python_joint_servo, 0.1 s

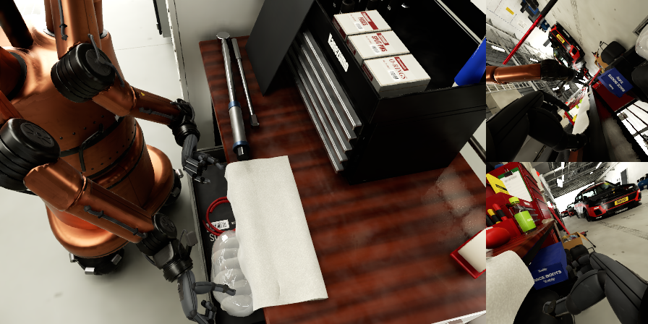R joints 18 92 12 59 8 -52 44, 723 -210 644, 88 33 -35, 33 -94 -4, 44, tips 13 0 104, 13 78 105, 5 36 62, -8 34 55. L joints -42 114 -50 104 17 -107 -39, 520 34 683, 100 2 -8, -3 98 -18, 32, tips 13 -9 104, 13 -69 105, 6 -37 62, -8 -34 56. Torso joints 19. Camera 854 -364 1417, -32 51 -80, 84 54 1
right.servo_j([0.321, 1.612, 0.205, 1.023, 0.146, -0.905, 0.769])
right.gripper.move(0.044)
right.move_thumb(0.013, 0.000, 0.104)
right.move_index(0.013, 0.078, 0.105)
right.move_middle(0.005, 0.036, 0.062)
right.move_ring(-0.008, 0.034, 0.055)
left.servo_j([-0.727, 1.982, -0.874, 1.818, 0.288, -1.871, -0.675])
left.gripper.move(0.032)
left.move_thumb(0.013, -0.009, 0.104)
left.move_index(0.013, -0.069, 0.105)
left.move_middle(0.006, -0.037, 0.062)
left.move_ring(-0.008, -0.034, 0.056)
torso.move(0.019)

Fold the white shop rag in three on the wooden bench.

right.servo_j([0.322, 1.624, 0.213, 1.007, 0.151, -0.906, 0.778])
right.move_index(0.013, 0.079, 0.105)
left.servo_j([-0.697, 1.984, -0.897, 1.808, 0.250, -1.892, -0.690])
left.move_middle(0.006, -0.037, 0.061)
torso.move(0.018)
